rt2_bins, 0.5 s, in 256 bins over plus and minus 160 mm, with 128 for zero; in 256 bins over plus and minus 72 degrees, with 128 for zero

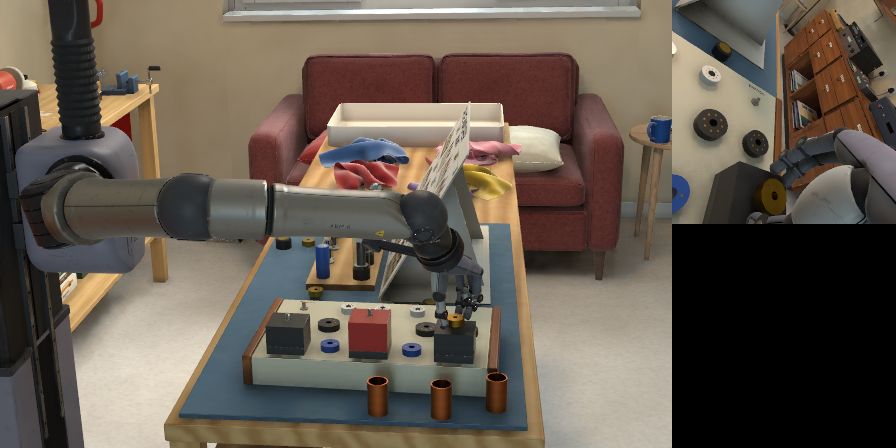R 638 -170 115, 0 0 -100, 54 84 0, 34, tips 13 16 104, 20 63 106, 5 63 105, -8 34 55. Base. Camera 664 -1568 718, -13 94 -31, 99 13 -3

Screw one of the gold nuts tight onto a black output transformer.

0 129 127 127 128 128 128 145 128 128 128 128 128 128 128 128 128 128 128 128 128 128 128
